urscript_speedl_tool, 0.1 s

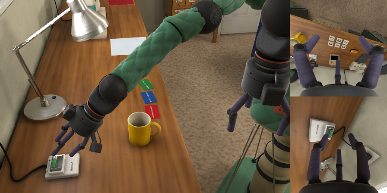R -246 589 539, -65 73 -20, -26 -46 -85, 59. L 232 398 435, 0 100 0, 79 0 -61, 102. Camera 704, 0 60 80, 100 1 0

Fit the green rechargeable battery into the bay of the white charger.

speedl(in_tool([0.054, 0.008, -0.134, 0.00, 0.00, 0.00]), a=5) # right
rq_move(79) # right
speedl(in_tool([0.000, 0.000, 0.000, 0.00, 0.00, 0.00]), a=5) # left
rq_move(0) # left
